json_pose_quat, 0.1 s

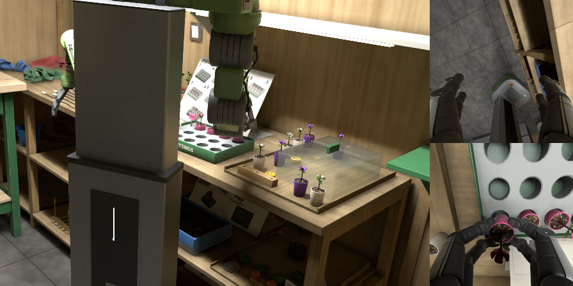R 538 -114 925, 11 -4 -99, 35 93 0, 22, tips 19 -19 146, 18 19 145, -18 17 146, -18 -18 146. L 333 461 948, 0 0 -100, 64 -77 0, 126, tips 18 74 147, 18 -74 147, -18 -74 147, -18 74 147. Base. Camera -1144 -560 1473, 90 29 -33, 33 -94 8
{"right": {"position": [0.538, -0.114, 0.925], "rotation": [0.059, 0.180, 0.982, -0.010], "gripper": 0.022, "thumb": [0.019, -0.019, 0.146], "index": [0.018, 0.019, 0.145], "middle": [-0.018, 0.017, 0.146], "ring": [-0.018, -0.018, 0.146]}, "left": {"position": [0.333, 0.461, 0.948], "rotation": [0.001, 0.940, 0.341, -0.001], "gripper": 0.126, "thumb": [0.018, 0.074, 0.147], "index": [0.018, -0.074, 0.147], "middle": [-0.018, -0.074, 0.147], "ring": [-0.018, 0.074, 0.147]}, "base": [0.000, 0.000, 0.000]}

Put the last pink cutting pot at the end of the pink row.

{"right": {"position": [0.537, -0.114, 0.922], "rotation": [0.059, 0.180, 0.982, -0.009], "gripper": 0.007, "thumb": [0.018, -0.009, 0.143], "index": [0.020, 0.005, 0.140], "middle": [-0.016, 0.005, 0.142], "ring": [-0.016, -0.006, 0.142]}, "left": {"position": [0.332, 0.461, 0.948], "rotation": [0.000, 0.940, 0.341, -0.001]}}
